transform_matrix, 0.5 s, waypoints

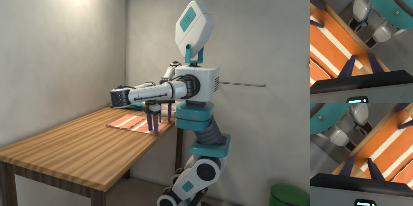R 261 -99 818, -8 12 -99, 82 58 0, 52. L 256 111 818, -8 -12 -99, -82 58 0, 52. Base. Camera -223 1320 1290, 36 -91 -23, -93 -37 4
right matrix: -0.573 0.815 -0.080 0.261 0.807 0.579 0.118 -0.099 0.142 0.003 -0.990 0.818; gripper: 0.052
left matrix: -0.570 -0.818 -0.078 0.256 -0.810 0.575 -0.115 0.111 0.139 -0.003 -0.990 0.818; gripper: 0.052
base: 0.000 0.000 0.000

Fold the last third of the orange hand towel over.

right matrix: -0.566 0.821 -0.079 0.261 0.812 0.571 0.118 -0.099 0.142 0.003 -0.990 0.815; gripper: 0.046
left matrix: -0.570 -0.818 -0.078 0.257 -0.810 0.575 -0.115 0.110 0.139 -0.002 -0.990 0.816; gripper: 0.045
